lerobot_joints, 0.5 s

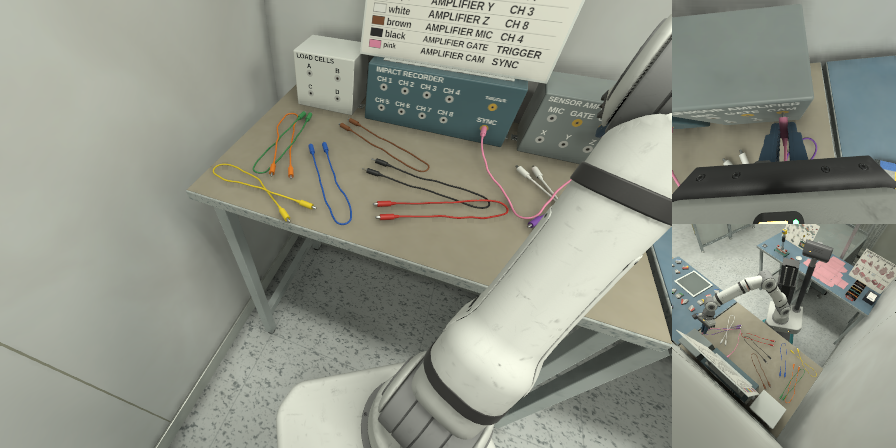R joints 56 21 87 18 44 -34, 463 -512 106, 44 -27 -85, -53 -85 0, 11. Torso joints 307. Base. Head -10 49. Camera -1 137 475, 64 -11 -76, -17 -98 0
{"j1.pos": 55.9, "j2.pos": 21.4, "j3.pos": 86.7, "j4.pos": 17.6, "j5.pos": 44.2, "j6.pos": -33.7, "grip.pos": 10, "t1.pos": 307.3, "forward.pos": 0.0, "left.pos": 0.0, "turn_left.pos": 0.0, "pan.pos": -10.0, "tilt.pos": 49.2}

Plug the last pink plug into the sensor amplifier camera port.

{"j1.pos": 55.3, "j2.pos": 23.5, "j3.pos": 84.1, "j4.pos": 17.0, "j5.pos": 44.5, "j6.pos": -32.6, "grip.pos": 0, "t1.pos": 307.2, "forward.pos": -0.2, "left.pos": 0.0, "turn_left.pos": 0.0, "pan.pos": -10.0, "tilt.pos": 49.2}
